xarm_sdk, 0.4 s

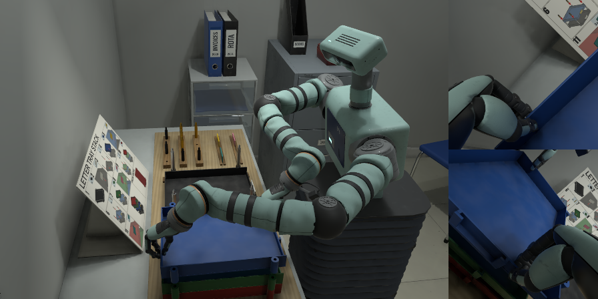R 359 234 130, 0 0 -100, 100 7 0, 0, tips 13 32 104, 16 42 105, 5 43 105. L 664 370 142, 0 0 -100, -100 -7 0, 0, tips 13 -32 104, 18 -42 106, 3 -43 105. Base. Camera 564 1072 888, -7 -85 -53, -100 6 3
right.set_servo_cartesian([359.3, 233.7, 129.8, 179.8, 0.1, 93.9])
right.set_gripper_position(0)
right.move_thumb(12.8, 32.2, 103.7)
right.move_index(16.1, 42.2, 104.8)
right.move_middle(4.7, 42.5, 105.2)
left.set_servo_cartesian([664.1, 369.8, 142.3, -179.9, -0.2, -86.2])
left.set_gripper_position(0)
left.move_thumb(12.8, -32.3, 104.0)
left.move_index(18.0, -42.3, 105.6)
left.move_middle(2.9, -43.1, 104.7)
base.move(0.0, 0.0, 0.0)

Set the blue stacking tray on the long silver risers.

right.set_servo_cartesian([358.7, 231.2, 165.4, 179.5, 0.9, 93.9])
right.set_gripper_position(5)
right.move_thumb(15.2, 51.0, 95.3)
right.move_index(16.5, 29.9, 98.9)
right.move_middle(4.3, 34.7, 100.7)
left.set_servo_cartesian([663.8, 366.7, 179.8, -179.4, -1.2, -86.2])
left.move_thumb(15.7, -52.0, 95.2)
left.move_index(16.0, -29.5, 99.7)
left.move_middle(3.4, -38.8, 102.5)
base.move(0.0, 0.2, 0.0)
